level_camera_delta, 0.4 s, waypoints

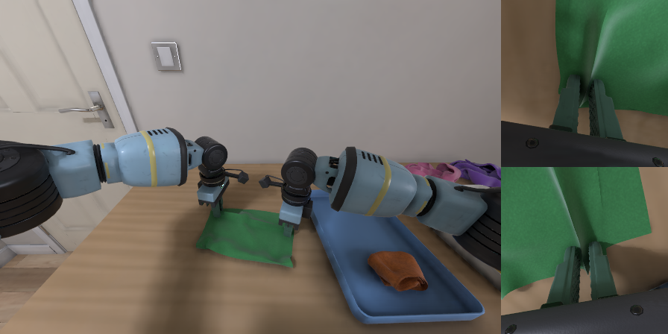R 108 402 308, 0 100 0, 36 0 93, 11. L -103 402 378, 0 100 0, -25 0 -97, 12. Base. Head 0 32. Camera 1176, 0 53 85, 100 0 0

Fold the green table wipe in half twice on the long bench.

R501503500500500500494 L500502500500500500494 B500500500
